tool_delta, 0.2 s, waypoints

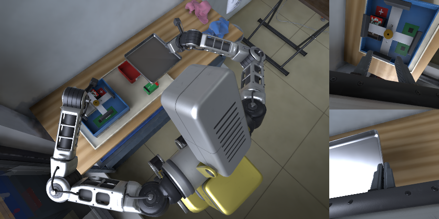R 62 770 619, -45 77 46, 71 0 70, 3. L -290 747 274, -19 95 24, 69 30 -65, 51. Base. Camera 1746, 6 94 33, 100 -6 0

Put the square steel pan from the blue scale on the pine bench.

R496562497500500501497 L514495517487501551500 B500500500
